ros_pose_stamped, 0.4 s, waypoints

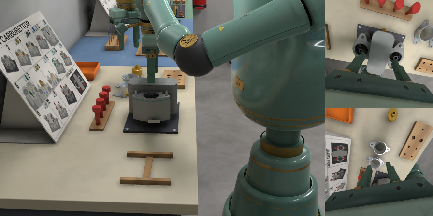R 398 -339 161, 0 0 -100, -97 -25 0, 40. L 366 -107 135, 0 0 -100, -28 -96 0, 76. Base. Camera 590 1008 529, -20 -89 -40, -98 22 -1
right_pose: {position: {x: 0.3979, y: -0.3388, z: 0.1607}, orientation: {x: 0.791, y: -0.612, z: 0.000, w: 0.001}}
right_gripper: {position: 0.0398}
left_pose: {position: {x: 0.3664, y: -0.1071, z: 0.1355}, orientation: {x: 0.990, y: -0.144, z: 0.002, w: 0.001}}
left_gripper: {position: 0.0760}
base: {forward: 0.0000, left: 0.0000, turn_left: 0.000}

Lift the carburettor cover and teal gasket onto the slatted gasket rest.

right_pose: {position: {x: 0.3979, y: -0.3387, z: 0.1608}, orientation: {x: 0.791, y: -0.612, z: 0.000, w: 0.001}}
left_pose: {position: {x: 0.3663, y: -0.1071, z: 0.1166}, orientation: {x: 0.990, y: -0.144, z: 0.001, w: 0.001}}
left_gripper: {position: 0.0845}
